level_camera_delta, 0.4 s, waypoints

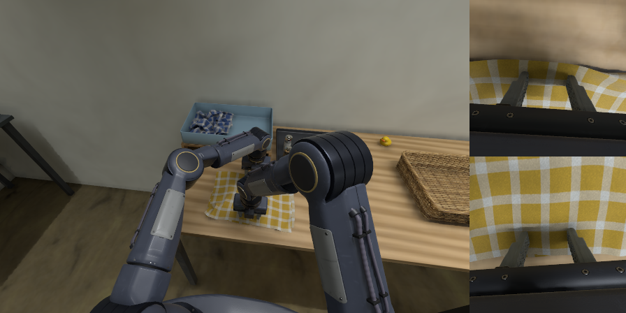R 55 708 397, 2 99 13, 99 0 -15, 55. L 85 710 574, 0 100 0, 99 0 -15, 55. Base. Head 8 45. Camera 724, 0 71 71, 100 0 0

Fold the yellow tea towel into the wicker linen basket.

R500502500500500500492 L500503500500500500495 B500500500
